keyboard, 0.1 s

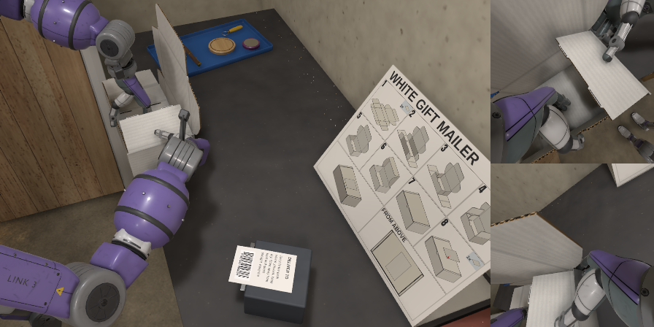R -164 725 749, -61 35 71, 73 60 33, 62, tips 16 -3 124, 15 103 124, 6 44 73, -10 40 65. L -313 742 818, -54 79 -30, -72 -62 -33, 70, tips 20 -24 122, 21 -111 122, 5 -106 125, -11 -112 119. Base. Camera 1615, 0 74 68, 100 0 0

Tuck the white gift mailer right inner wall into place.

R> a1 f1 w1 i2 e1 l3 x15
